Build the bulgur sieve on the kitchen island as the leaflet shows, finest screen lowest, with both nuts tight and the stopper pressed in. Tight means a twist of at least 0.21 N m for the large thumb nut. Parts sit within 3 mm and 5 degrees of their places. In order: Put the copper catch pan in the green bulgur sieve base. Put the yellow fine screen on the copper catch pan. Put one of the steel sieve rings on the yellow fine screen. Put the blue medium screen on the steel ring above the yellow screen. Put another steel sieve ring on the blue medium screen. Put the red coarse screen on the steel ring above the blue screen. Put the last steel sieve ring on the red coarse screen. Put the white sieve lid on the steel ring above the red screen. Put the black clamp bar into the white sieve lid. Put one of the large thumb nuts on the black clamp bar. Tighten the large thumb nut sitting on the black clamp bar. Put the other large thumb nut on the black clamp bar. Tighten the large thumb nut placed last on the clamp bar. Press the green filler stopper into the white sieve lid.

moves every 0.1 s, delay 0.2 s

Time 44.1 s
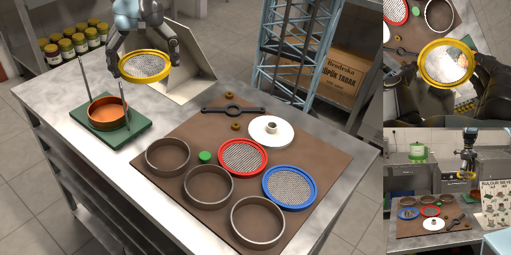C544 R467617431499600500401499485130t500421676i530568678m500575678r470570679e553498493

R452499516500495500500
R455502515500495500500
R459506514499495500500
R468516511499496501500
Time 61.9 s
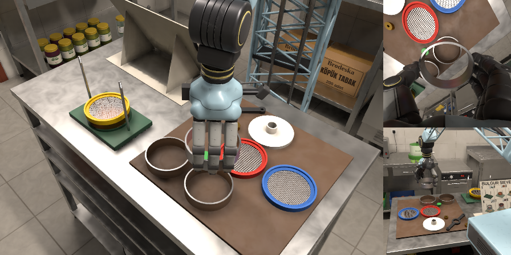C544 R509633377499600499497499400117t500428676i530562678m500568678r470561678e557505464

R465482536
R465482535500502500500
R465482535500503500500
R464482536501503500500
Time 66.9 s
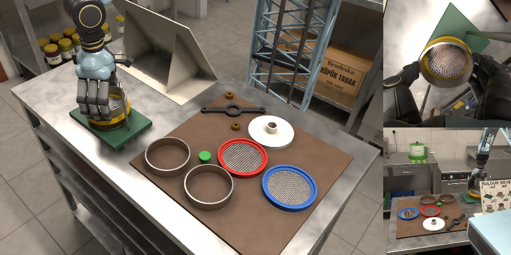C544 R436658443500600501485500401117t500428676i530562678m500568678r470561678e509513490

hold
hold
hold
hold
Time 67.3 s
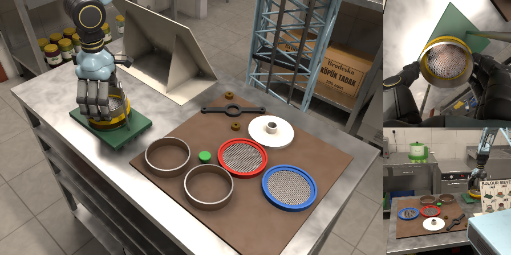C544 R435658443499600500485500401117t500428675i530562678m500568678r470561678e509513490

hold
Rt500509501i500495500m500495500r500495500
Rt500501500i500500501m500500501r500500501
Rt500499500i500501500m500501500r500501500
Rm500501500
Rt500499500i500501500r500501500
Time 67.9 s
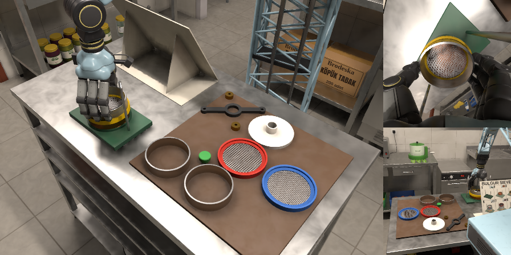C544 R435658443499600500485500401120t500427675i530563678m500569678r470563678e509513490

Rt500499500i500501500m500501500r500501500
Rt500496500i500505500m500505500r500505500
Rt500493500i500510500m500508500r500511500
Rt500492501i500513500m500511500r500514500
Rt500492501i500513500m500511500r500514500
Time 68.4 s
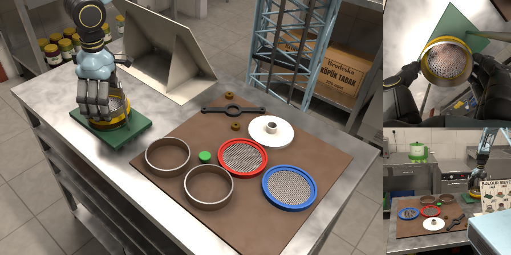C544 R435658443499600500485500401124t500424675i530565678m500571678r470564678e509513490

Rt500492500i500512499m500508500r500512499
Rt500495500i500509499m500507499r500508499
Rt500496500m500504500r500505500
Rt500499500i500502500m500501500r500502500
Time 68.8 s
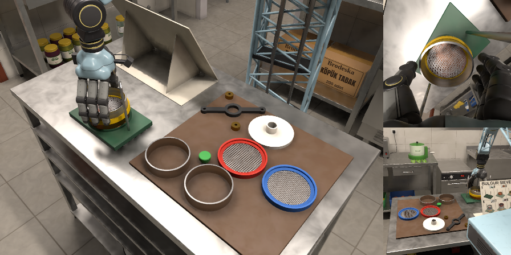C544 R435658443499600500485500401147t500415676i530581678m500585678r470581678e509513490

Rm500499500
Rm500497500
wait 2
R501492500
R501483500
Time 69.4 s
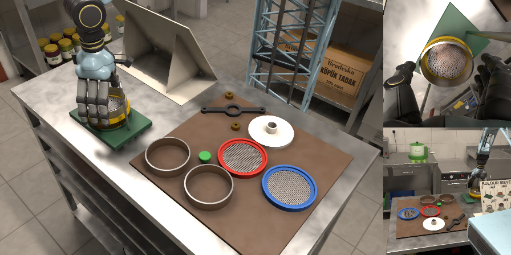C544 R435658443499600500485500401151t500412676i530586678m500586678r470586678e509513490

R501469500
R501460501
R501452501
R501447501
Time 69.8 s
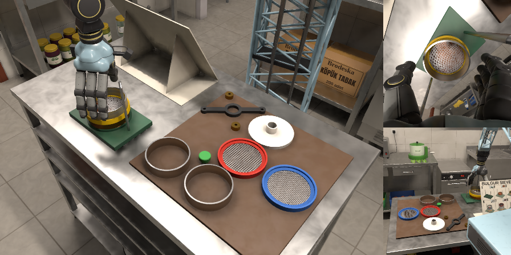C544 R436650443499600500485500401151t500412676i530586678m500586678r470586678e511509491

R502446500
R503449499
R509457495500502500500
R517466490500504500500
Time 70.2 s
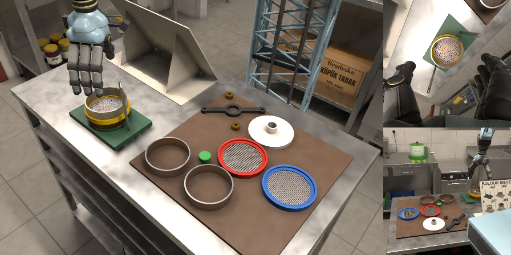C544 R436629443499600500485499401151t500412676i530586678m500586678r470586678e516497496

R530479483501507499500
R539488479501509499500
R545495476500510500500
R547497476500510500500e532489486
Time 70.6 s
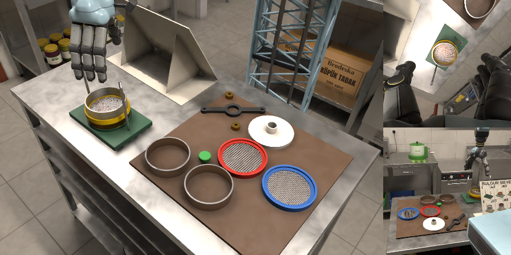C544 R445617438499600500478500402151t500412676i530586678m500586678r470586678e524488497

R548499475500509499500e531492485
R547501473500509499500
R548505473500509500500
R548507475500509500500
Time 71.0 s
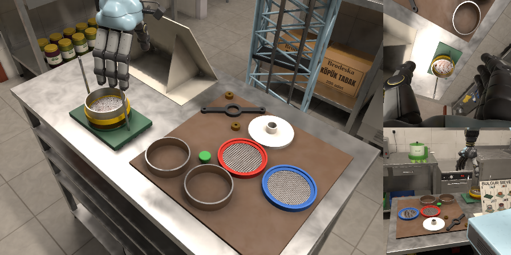C544 R463616428499600500465499406151t500412676i530586678m500586678r470586678e536484492

R548512475500508500500
R546517474500507500500
R544520475500507500500
R544520476500507499500
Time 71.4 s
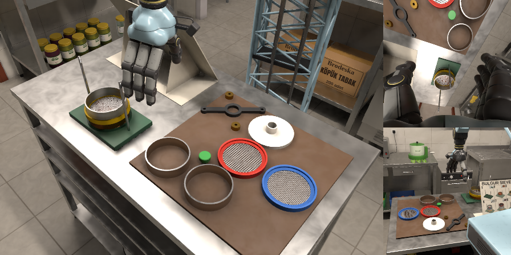C544 R482620418499600500454499411151t500412676i530586678m500586678r470586678e547483486

R544519478500507499500
R544520478500507500500
R545519477499507500500
R546520476499507500500
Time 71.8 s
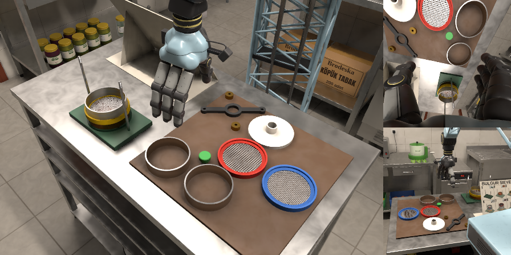C544 R500628408500600500445500417151t500412676i530586678m500586678r470586678e556486479

R545520477499507500500e528513481
R544521476500507500500
R545521476500507500500
R545521477500507500500
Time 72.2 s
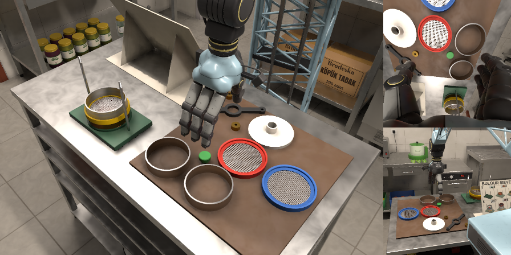C544 R518636398499600499437499423151t500412676i530586678m500586678r470586678e566490472

R544520477499508500500
R545519475499507500500
R546519475499507500500
R547520475499507500500
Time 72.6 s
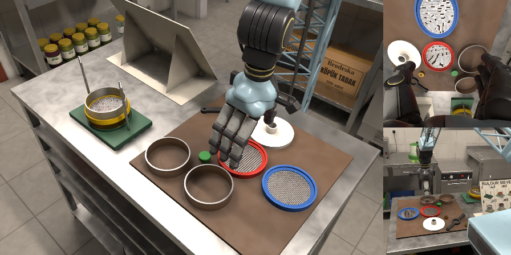C544 R536644389499600500429499430151t500412676i530586678m500586678r470586678e577497465

R546520476500507500500
R543521478500507500500
R531523484499505500500
R519525491499503500500
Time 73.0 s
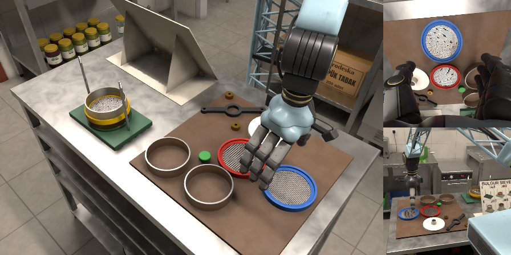C544 R554652378499600500422499437151t500412676i530586678m500586678r470586678e588505458

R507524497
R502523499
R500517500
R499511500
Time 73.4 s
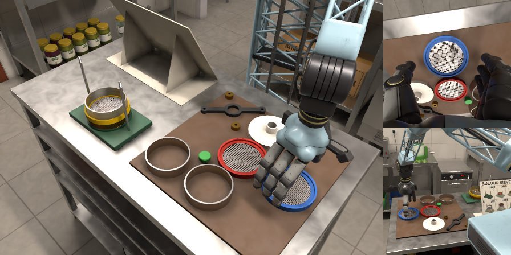C544 R561662375499600500420499440151t500412676i530586678m500586678r470586678e593513454

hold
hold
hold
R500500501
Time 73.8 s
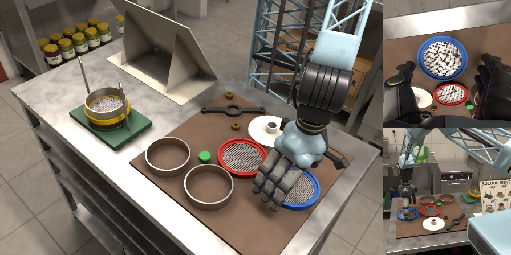C544 R561666375499600499420499440151t500412676i530586678m500586678r470586678e593516452

hold
R501500501
R503500501
R506500503
R509500504
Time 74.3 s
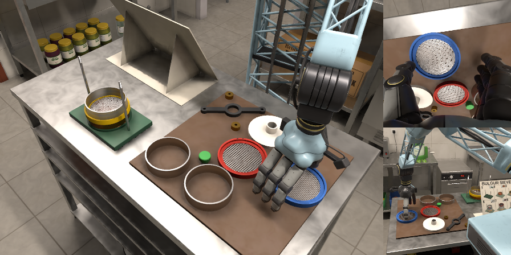C544 R561666375499600499420499440151t500412676i530586678m500586678r470586678e593516453

R510500504
R511500504
R510501505
R508502505
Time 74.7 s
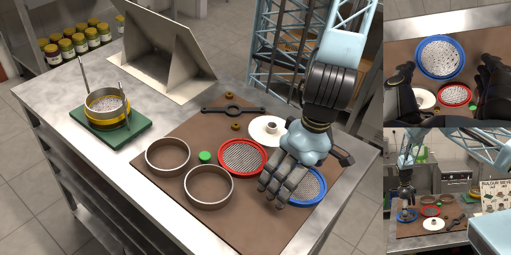C544 R565666376499600499420499440151t500412676i530586678m500586678r470586678e594515453

R505504504
R503507502
R502509501
R501510500
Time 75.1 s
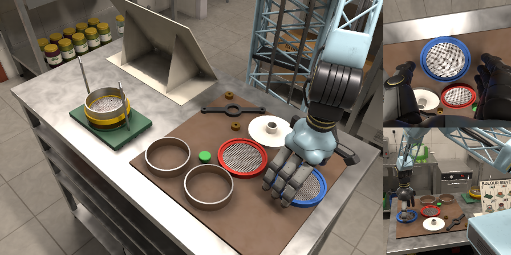C544 R568667378499600499420499440151t500412676i530586678m500586678r470586678e596514453

R500509500e501507497
R499509501e501507497
R499507501e501505498
R500504501e500503498
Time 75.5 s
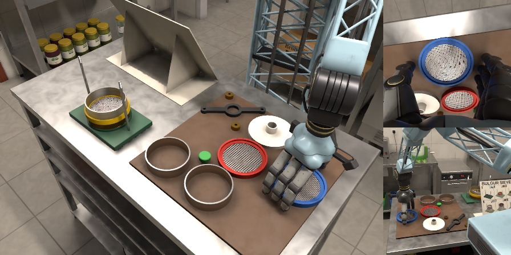C544 R568671378499600499420499440151t500412676i530586678m500586678r470586678e597517452

R500502500e500501499
hold
hold
hold
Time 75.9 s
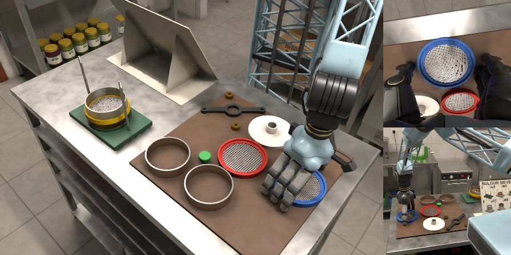C544 R568673378499600499420499440151t500412676i530586678m500586678r470586678e597518452

Rt500502500i500498500m500498500r500498500
Rt500505500i500495500m500495500r500495500
Rt500505500i500495500r500495500
Rt500505500i500495500m500495500r500495500
R500500500t500504501i500495500m500496500r500495500
Rt500504501i500495500m500496500r500495500
Ri500495500m500496500r500495500
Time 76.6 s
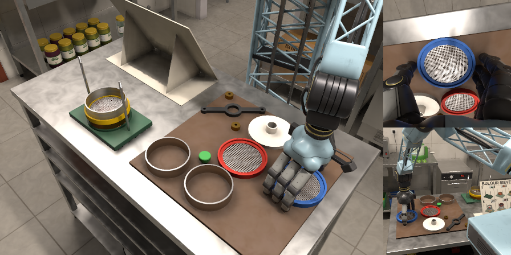C544 R568673378499600499420499440141t500416675i530580678m500580678r470580678e597518452

Rt500504500i500495500m500496500r500495500
Rt500505500i500495500m500496500r500495500
Rt500505500i500495500m500496500r500495500
Rt500500501i500495500m500501500r500495500
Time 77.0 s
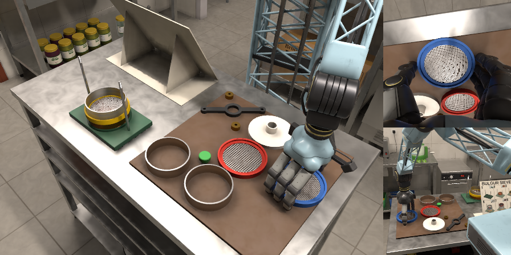C544 R568673378499600500420499440132t500419676i530572678m500574678r470572678e597518452

Ri500495500r500495500
Ri500495500r500495500
Rt500501500i500495500r500501500
Rt500507500i500499500m500498500r500499500
Rt500513502i500497501m500495501r500496501
Rt500519502i500494501m500492501r500492501
Ri500491501r500491501
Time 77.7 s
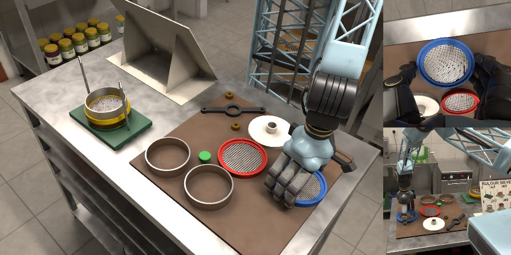C544 R568673378499600499420499440134t500419676i530567678m500575678r470569678e597519452

Rt500518502i500489501m500491501r500489501
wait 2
R500495501
R500489501
R500481500
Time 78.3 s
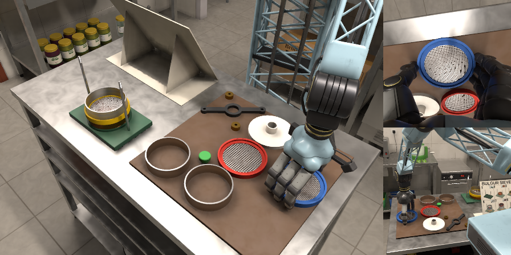C544 R568673378499600499420499440129t500422676i530568678m500574678r470568678e597518452

R500476500
R500469500
R500463500
R495461503
